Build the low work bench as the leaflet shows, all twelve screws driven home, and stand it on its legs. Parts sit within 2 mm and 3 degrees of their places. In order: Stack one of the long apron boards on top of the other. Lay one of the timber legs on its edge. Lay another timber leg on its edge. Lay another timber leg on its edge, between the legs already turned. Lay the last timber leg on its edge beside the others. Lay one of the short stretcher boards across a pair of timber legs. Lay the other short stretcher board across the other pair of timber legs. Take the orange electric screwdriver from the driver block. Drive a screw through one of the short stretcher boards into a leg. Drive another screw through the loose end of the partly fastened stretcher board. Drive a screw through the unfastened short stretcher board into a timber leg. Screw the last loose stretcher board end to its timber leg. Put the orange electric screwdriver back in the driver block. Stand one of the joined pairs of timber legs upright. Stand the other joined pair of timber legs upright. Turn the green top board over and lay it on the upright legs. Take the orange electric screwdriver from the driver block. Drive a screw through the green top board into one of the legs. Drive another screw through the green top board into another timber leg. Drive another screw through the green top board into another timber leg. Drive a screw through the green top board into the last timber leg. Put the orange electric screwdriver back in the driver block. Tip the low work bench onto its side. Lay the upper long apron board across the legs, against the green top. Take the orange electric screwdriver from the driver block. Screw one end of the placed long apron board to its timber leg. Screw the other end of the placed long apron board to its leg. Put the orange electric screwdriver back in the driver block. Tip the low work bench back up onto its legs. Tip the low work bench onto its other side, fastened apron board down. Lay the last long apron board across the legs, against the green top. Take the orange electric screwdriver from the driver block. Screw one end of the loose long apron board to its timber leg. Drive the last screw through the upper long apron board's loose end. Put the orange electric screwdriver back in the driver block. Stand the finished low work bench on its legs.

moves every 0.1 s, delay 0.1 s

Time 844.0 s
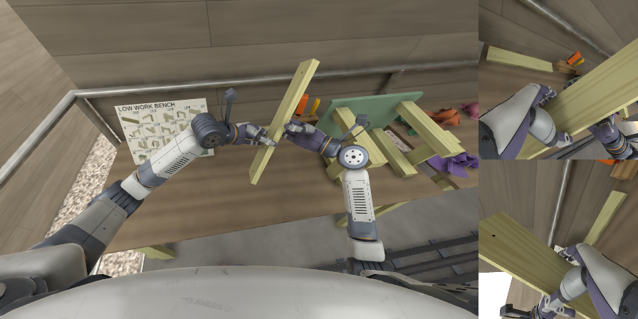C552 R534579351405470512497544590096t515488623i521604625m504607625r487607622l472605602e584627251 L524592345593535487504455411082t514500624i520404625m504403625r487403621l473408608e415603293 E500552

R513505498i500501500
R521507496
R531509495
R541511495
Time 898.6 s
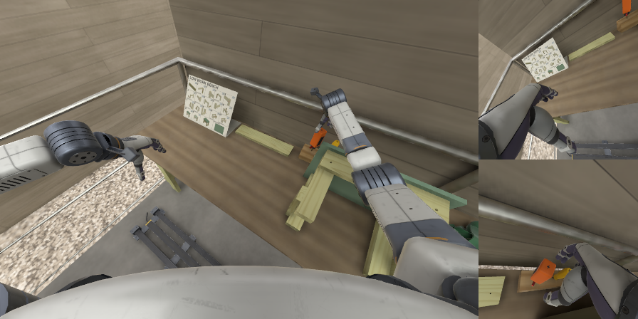C552 R602627401495600509588500548073t515503624i523591625m506591625r490540566l479539559e589590300 L426605330499600500476500403096t515512623i521394624m504393625r487393621l472396602e359551248 E500552

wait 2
R501505504500501500500
R503511507500503500500
R504519509500504500500
R504524510500504500500
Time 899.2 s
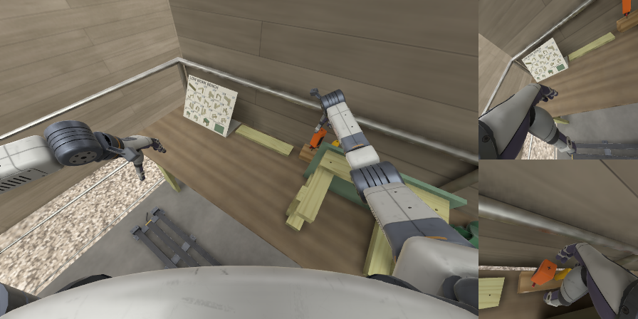C552 R603629402495600509589500546073t515503624i523591625m506591625r490540566l479539559e588590302 L426605330499600500476500403096t515512623i521394624m504393625r487393621l472396602e359551248 E500552

R502529507
R500531503
R500531502
R502531503500501499500
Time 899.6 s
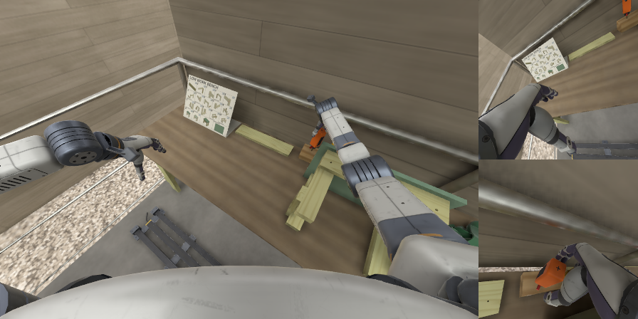C552 R604640405495600508590500543073t515503624i523591625m506591625r490540566l479539559e582588305 L426605330499600500476500403096t515512623i521394624m504393625r487393621l472396602e359551248 E500552

R502527505
R502523504
R501515502
R501509500e486484510
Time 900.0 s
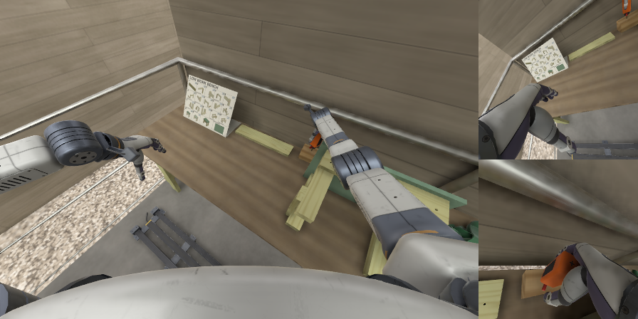C552 R604652406496600508590500543073t515503624i523591625m506591625r490540566l479539559e575583310 L426605330499600500476500403096t515512623i521394624m504393625r487393621l472396602e359551248 E500552

R500504499e492490506
Re497495503
R500501500
hold
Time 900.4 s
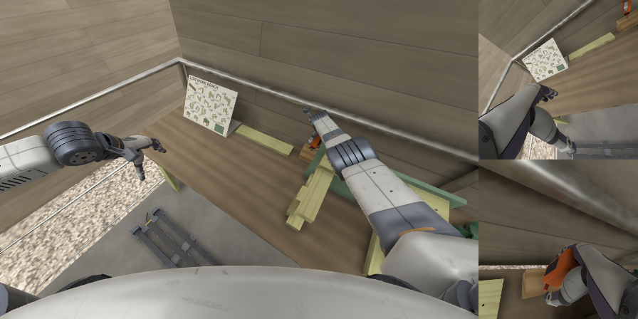C552 R605654406496600509590500543073t515503624i523591625m506591625r490540566l479539559e571579313 L426605330499600500476500403096t515512623i521394624m504393625r487393621l472396602e359551248 E500552

hold
Rt500510500i500491500m500490500
Rt500512500i500488500m500488500
Rt500511500i500489500m500488500
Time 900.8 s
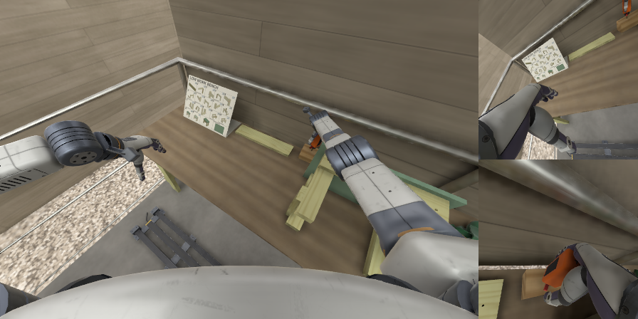C552 R605654406496600509590499543072t515503624i523590625m506590625r490540566l479539559e571579313 L426605330499600500476500403096t515512623i521394624m504393625r487393621l472396602e359551248 E500552

Rt500510500i500488500m500488500
Rt500509500i500501500m500495500
Rt500505499i500498499m500497498r500500499
Rt501521495i499488498m500488496r500500497l500500498
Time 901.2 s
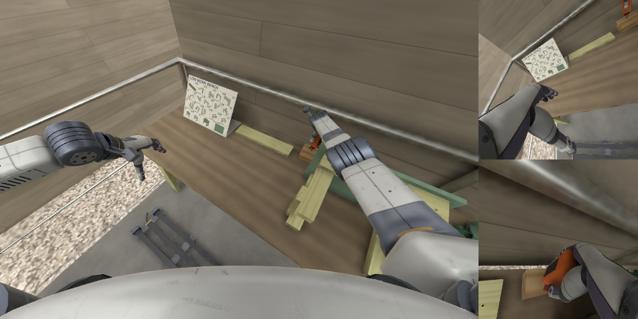C552 R605654406497600509590499543043t515518625i524575626m506576626r490540566l479539559e571579313 L426605330499600500476500403096t515512623i521394624m504393625r487393621l472396602e359551248 E500552

Rt504537486i498478495m499478492
Rt505542481i498476493m499475490r500500497l501500497
Rt505545479i498474492m499473489r500500497
Rt505545478i497472491m499471488r500500497l501501498
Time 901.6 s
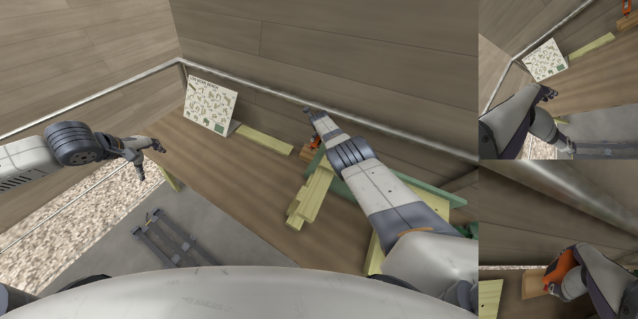C552 R605654406497600509590499543036t515524624i523574625m506575625r490540563l478539557e571579313 L426605330499600500476500403096t515512623i521394624m504393625r487393621l472396602e359551248 E500552

Rt505544479m499471489r500500497l501501498
Rt504541482i498475493m500475491r500500497l500500498
Rt503535487i499478495m501478493l500500498
R500498500500500501500t502529490i499482496m501482494r500501497l500500498e506506496
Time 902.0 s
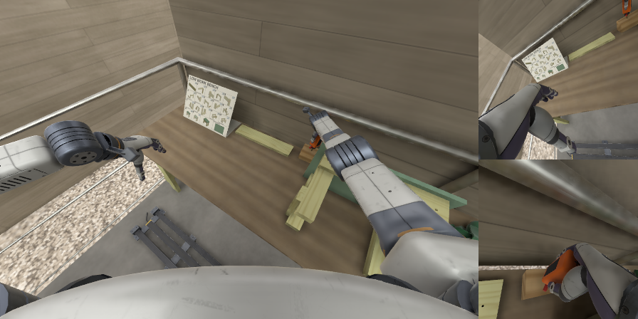C552 R605654406497600509590499543035t516524624i522574625m504574625r490540560l479540555e571579313 L426605330499600500476500403096t515512623i521394624m504393625r487393621l472396602e359551248 E500552

R500493500t501522494i499485497m500485496l500501498e515516490
R500485500t501516496i500488498m500487497l500501498e521519486
R500475500t500513497i500490498m500489497r500501499e521515488 L500500499
R500468499t500513497i499491498m500490497l500501499e518507491
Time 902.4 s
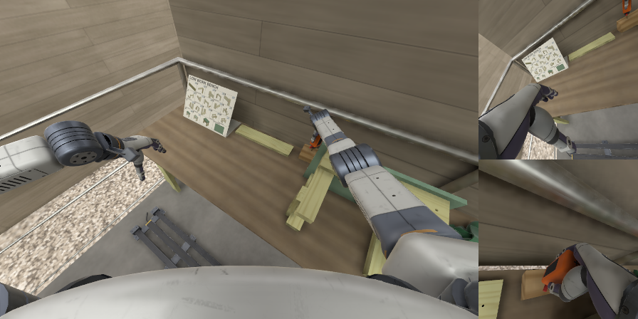C552 R605653406496600509590500543036t515522624i524573625m506574626r490541557l478541552e575584309 L426605329499600500476500403096t515512623i521394624m504393625r487393621l472396602e359551248 E500552

R500462500t501516496i499490498m500487496r500501499e514501494
R500462500t502525493i498486497m499483495r499501499e512498497
R501469500t503533488i498482495m499480492e509496499
R501479500t503536487i498481495m499479492e506496500
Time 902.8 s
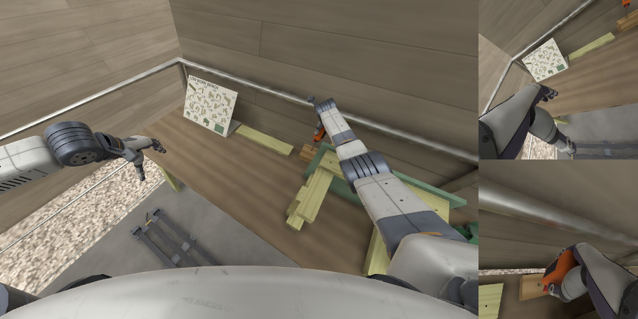C552 R605639407496600509590499543037t515521624i524573625m506573626r490542556l478542551e582586307 L426605329499600500476500403096t515512623i521394624m504393625r487393621l472396602e359551248 E500552

R501489500t503535488i498482495m499480493r500501500
Rt503533488
Rt503530490i498484496m500482494
Rt502526493i499486497m500485495
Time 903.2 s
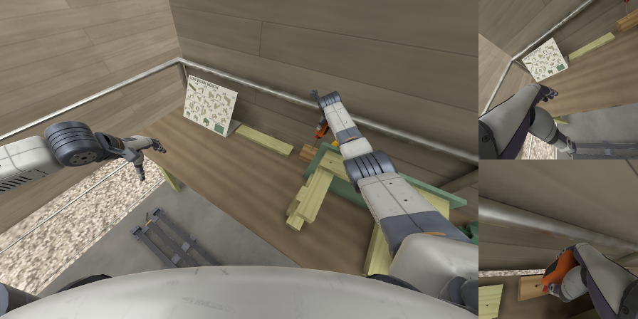C552 R605633406496600509590500543036t515522624i523572625m505573626r490543556l478542551e583585306 L426605329499600500476500403096t515512623i521394624m504393625r487393621l472396602e359551248 E500552

Rt499505500i498496500m498496500
Rt499515500i498490501m498487500
hold
Ri500491500
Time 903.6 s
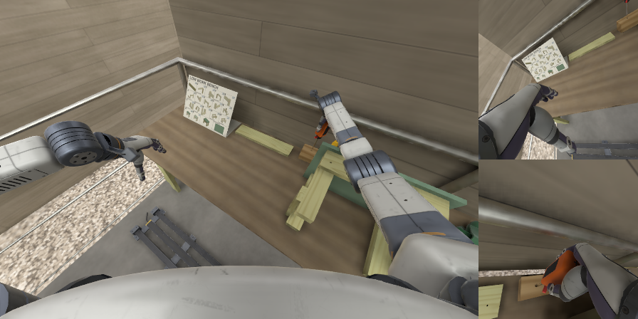C552 R605634406496600509590500543038t515520625i522573627m504573627r490543556l478542551e583585306 L426605329499600500476500403096t515512623i521394624m504393625r487393621l472396602e359551248 E500552

Ri499491499m499489498
Rt500516498m499488498
Rt500516499i499491499
hold
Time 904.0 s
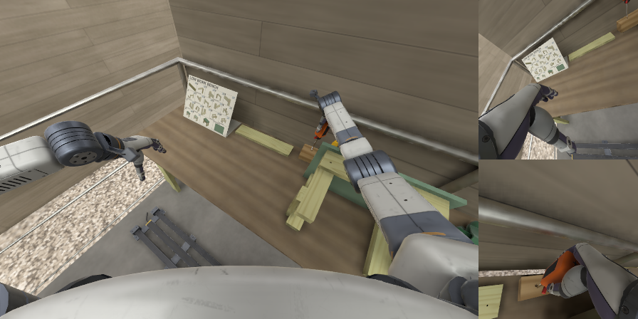C552 R605634406496600509590500543037t515519627i521572628m502571630r490543556l478542551e583585306 L426605329499600500476500403096t515512623i521394624m504393625r487393621l472396602e359551248 E500552

hold
hold
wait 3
R498493499500500499500
R497486498501500499500
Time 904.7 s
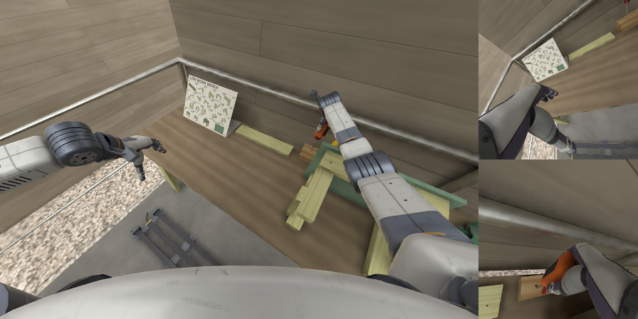C552 R605634406496600509590500543037t515520628i521572628m502571630r490543556l478542551e583585306 L426605329499600500476500403096t515512623i521394624m504393625r487393621l472396602e359551248 E500552

R496475495501500498500
R494465491502500498500
R490455488502500498500
R487450485501500498500
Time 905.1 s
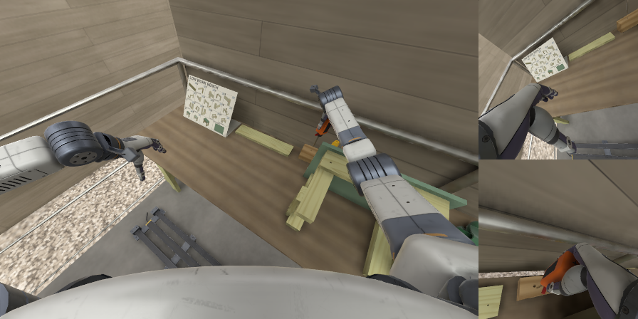C552 R603625405498599511590497543037t515520628i521572628m502571630r490543556l478542551e586586304 L426605329499600500476500403096t515512623i521394624m504393625r487393621l472396602e359551248 E500552

R486447483
R487447482e511491499
R488447481
R488449481
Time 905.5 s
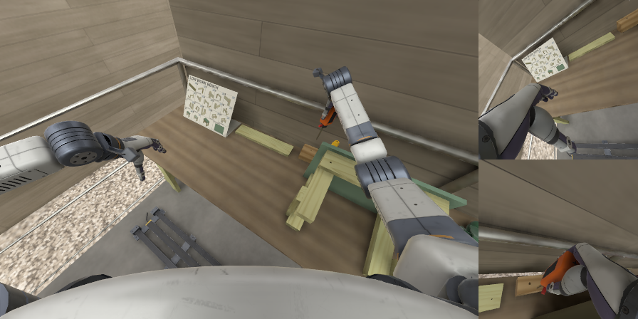C552 R598604398500599512590495543037t515519628i521572628m502571630r490543556l478542551e591585303 L426605329499600500476500403096t515512623i521394624m504393625r487393621l472396602e359551248 E500552

R488448482
R488450482
R489453485
R491460488
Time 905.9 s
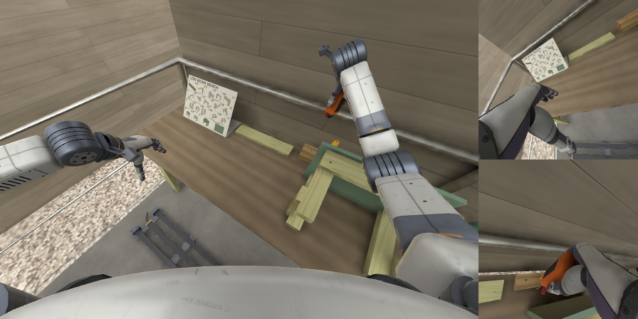C552 R594584391500599512590495543037t515519628i521572628m502571630r490543556l478542551e592580304 L426605329499600500476500403096t515512623i521394624m504393625r487393621l472396602e359551248 E500552

R494470492
R497479495
R499489497
hold
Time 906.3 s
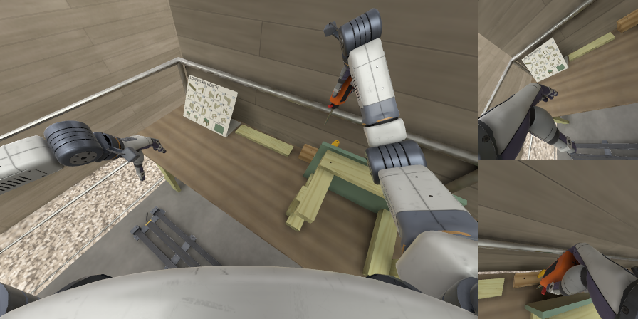C552 R591572387500599512590495543037t515519628i521572628m502571630r490543556l478542551e592575307 L426605329499600500476500403096t515512623i521394624m504393625r487393621l472396602e359551248 E500552

hold
hold
B499499497
B494492485
B488482468
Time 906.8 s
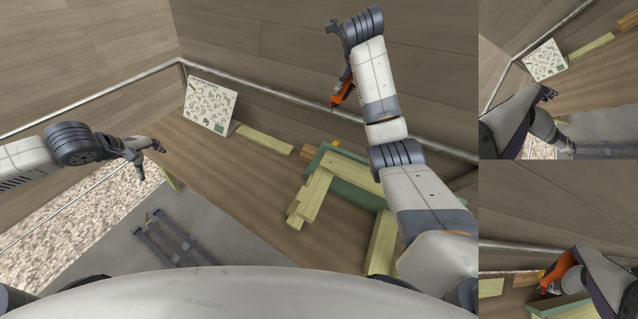C552 R591571387500599511590495543037t515519628i521572628m502571630r490543556l478542551e592574307 L426605329499600500476500403096t515512623i521394624m504393625r487393621l472396602e359551248 E500552

L504498498500500501500 B482473452
B479467441
B479464438
B482466441
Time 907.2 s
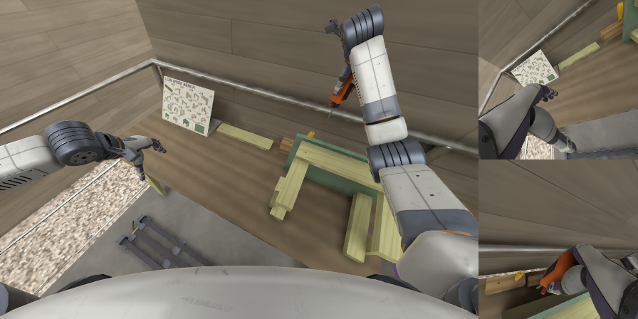C552 R591571387500599511590495543037t515519628i521572628m502571630r490543556l478542551e592574307 L426605329499600499476499403096t515512623i521394624m504393625r487393621l472396602e359551248 E500552

B488472453
B493482469
hold
hold
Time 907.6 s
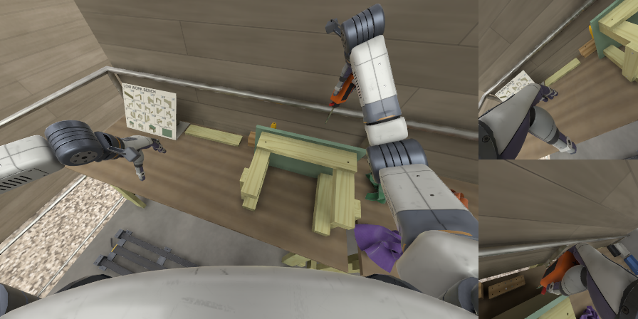C552 R591571387499599512590496543037t515519628i521572628m502571630r490543556l478542551e590574307 L425605330498600500476499403096t515512623i521394624m504393625r487393621l472396602e357552249 E500552

B500500500
R498499501
R504506502500498500500
R505515505500495500500
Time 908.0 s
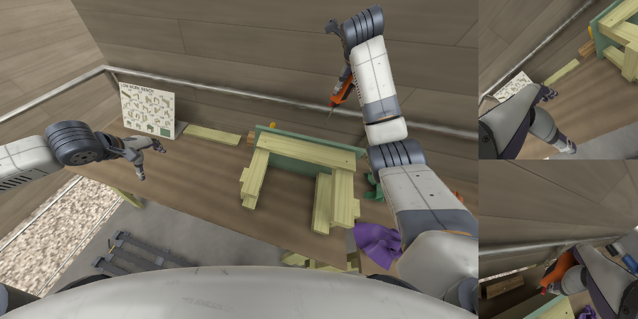C552 R591571387500599511590495543037t515519628i521572628m502571630r490543556l478542551e593574307 L426605329499600500476499403096t515512623i521394624m504393625r487393621l472396602e360551248 E500552

R498528510500491500500
R492539515501488500500
R490548518500485500500
R493552520500483500500
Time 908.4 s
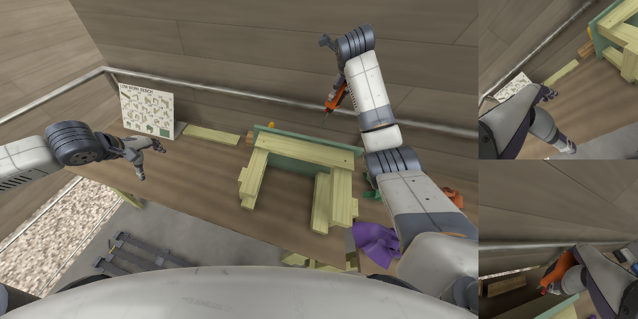C552 R590582391499599511585495553037t515519628i521572628m502571630r490543556l478542551e592580305 L426605329499600500476499403096t515512623i521394624m504393625r487393621l472396602e359552248 E500552

R496553520501482500500
R496555521501482500500
R493556522501482500500e498514492
R491556522500482500500e495511495
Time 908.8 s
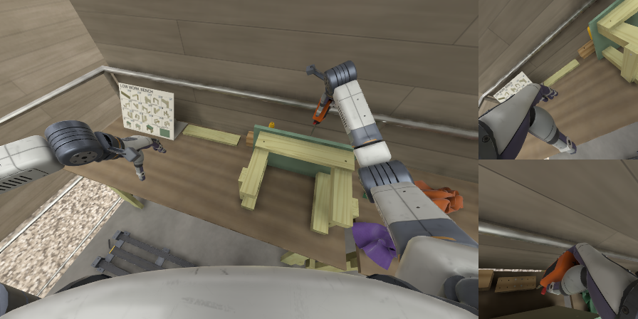C552 R587604399496599510570495571037t515519628i521572628m502571630r490543556l478542551e591588300 L426605330499600500476499403096t515512623i521394624m504393625r487393621l472396602e358552248 E500552

R492555520501483500500e494510497
R494551517501485500500
R496542513501488500500
R496532509501491500500
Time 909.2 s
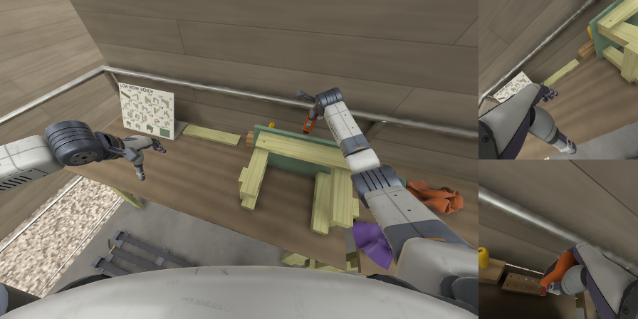C552 R585626407494599509551495586037t515519628i521572628m502571630r490543556l478542551e589592299 L426605329499600500476499403096t515512623i521394624m504393625r487393621l472396602e359551248 E500552

R498520505
R499511501
R500503500
hold
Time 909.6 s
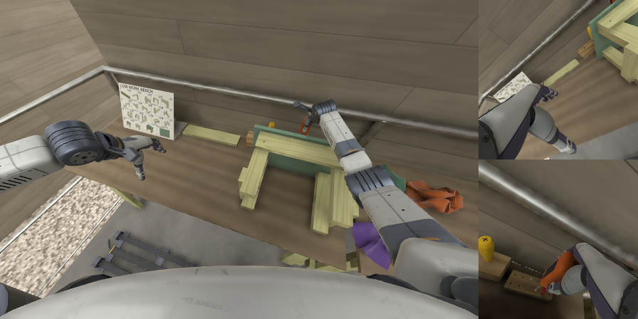C552 R583636410493599509544495589037t515519628i521572628m502571630r490543556l478542551e586593300 L426605329499600500476499403096t515512623i521394624m504393625r487393621l472396602e359551248 E500552

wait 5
R500498499
R499498499
hold
hold
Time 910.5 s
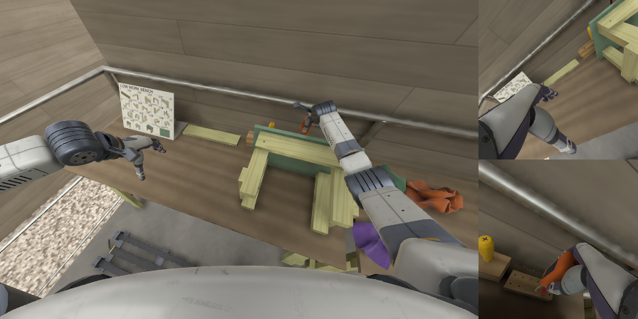C552 R583637410493599509545495589037t515519628i521572628m502571630r490543556l478542551e586593300 L426605329499600500476499403096t515512623i521394624m504393625r487393621l472396602e359551248 E500552

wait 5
R502502499
R503505497
R504508496
R503507496
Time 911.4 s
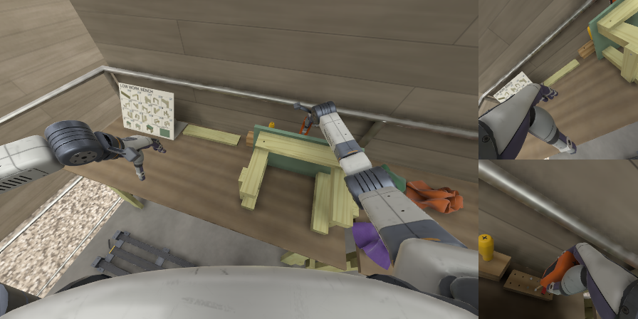C552 R584638409493599509544495589037t515519628i521572628m502571630r490543556l478542551e586594299 L426605329499600500476499403096t515512623i521394624m504393625r487393621l472396602e359551248 E500552

R502507497
R501507498
R500506499
R500505499
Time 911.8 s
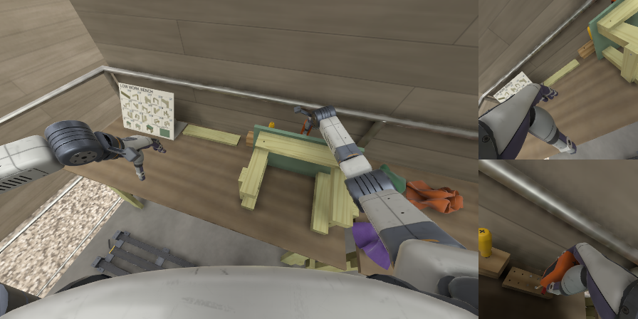C552 R585641408493599509545495589037t515519628i521572628m502571630r490543556l478542551e587595298 L426605329499600500476499403096t515512623i521394624m504393625r487393621l472396602e359552248 E500552

R500505499
R500506499
R500506499
hold
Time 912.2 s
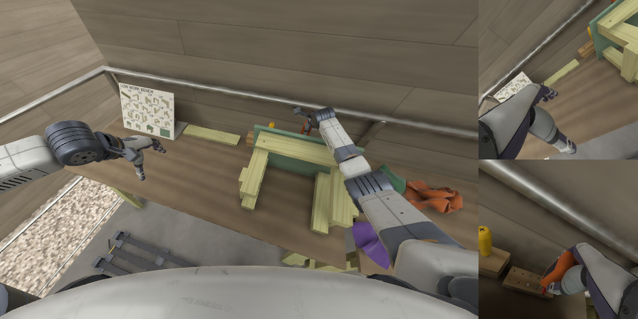C552 R585642409493599510544494589037t515519628i521571628m502570630r490543556l478542551e587596299 L426605330499600500476500403096t515512623i521394624m504393625r487393621l472396602e359552249 E500552

hold
hold
hold
hold
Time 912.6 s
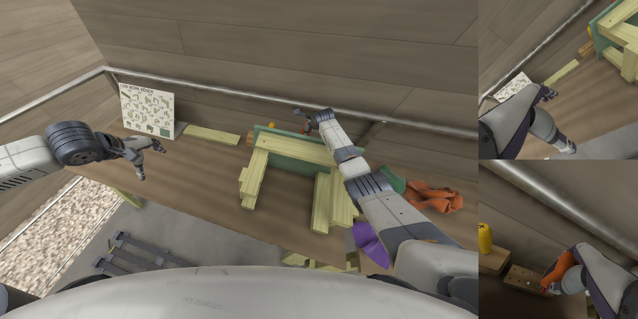C552 R585644408493599509545495589037t515519628i521571628m502570630r490543556l478542551e586596298 L426605330499600500476499403096t515512623i521394624m504393625r487393621l472396602e359552249 E500552

hold
hold
R500499500
hold
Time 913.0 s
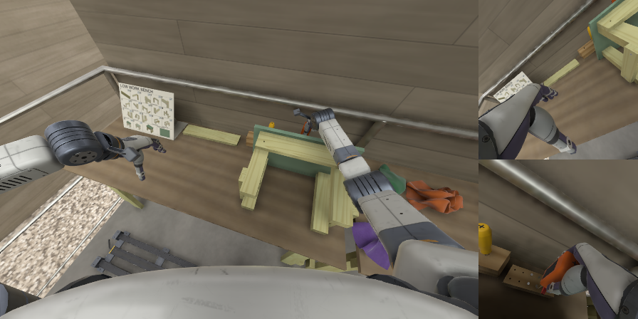C552 R585644408493599509545495589037t515519628i521571628m502570630r490543556l478542551e586596298 L426605330499600500476499403096t515512623i521394624m504393625r487393621l472396602e359551249 E500552

hold
hold
R499496499
R499493500
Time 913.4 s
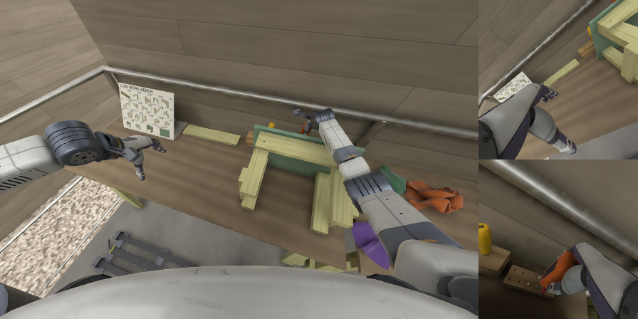C552 R585644408493599509545495589037t515519628i521571628m502570630r490543556l478542551e586596298 L426605329499600500476499403096t515512623i521394624m504393625r487393621l472396602e359551248 E500552

R500492500
R500492500
R500492500
R500492500
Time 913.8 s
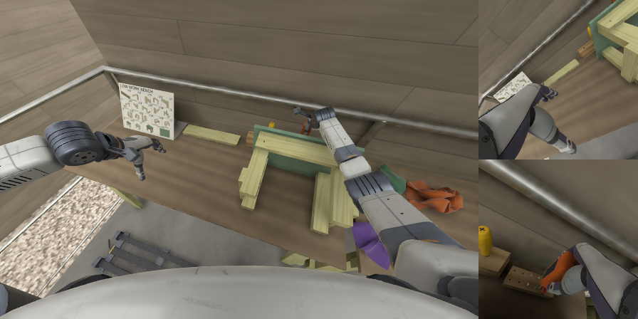C552 R585642408493599509544495589037t515519628i521571628m502570630r490543556l478542551e587596298 L426605329499600500476499403096t515512623i521394624m504393625r487393621l472396602e359551248 E500552

R500490500
R499489499
R499487500
R500486499
